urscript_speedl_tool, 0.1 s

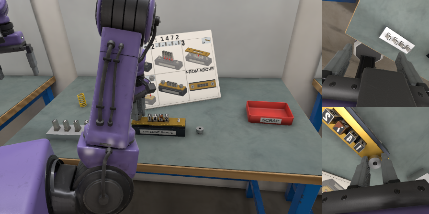R -106 449 701, -1 100 -2, -62 -2 -79, 26. L -474 270 702, 0 100 0, 97 0 25, 94. Camera 519, -3 52 86, 100 5 0

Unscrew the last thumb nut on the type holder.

speedl(in_tool([0.000, 0.000, 0.000, -0.04, 0.00, 0.00]), a=5) # right
rq_move(188) # right
speedl(in_tool([0.000, 0.000, 0.000, 0.00, 0.00, 0.00]), a=5) # left
rq_move(0) # left
